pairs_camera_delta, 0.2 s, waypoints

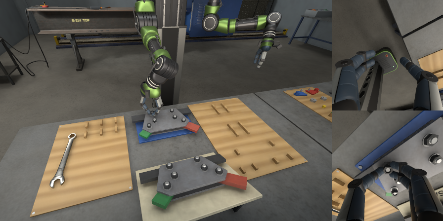R -68 7 749, 1 82 57, 97 13 -20, 10, tips 0 -16 145, 12 14 146, -12 10 145. L 576 -294 981, -4 77 64, -30 60 -74, 55, tips 0 37 146, 12 -35 146, -12 -36 146. Base. Camera 537, 4 -77 -63

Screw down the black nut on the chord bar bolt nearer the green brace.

R: position x=+1 y=-2 z=+0 rotation rx=-0.2 ry=+29.3 rz=+21.1 grip=-10 thumb thumb_x=+0 thumb_y=+10 thumb_z=-5 index index_x=+0 index_y=-7 index_z=-2 middle middle_x=+0 middle_y=-3 middle_z=-1 | L: position x=+1 y=+0 z=+0 rotation rx=-0.1 ry=+0.0 rz=+0.0 grip=+1 index index_x=+0 index_y=+0 index_z=+0 middle middle_x=+0 middle_y=+0 middle_z=+0 | base forward=+0 left=+0 turn_left=+0.0
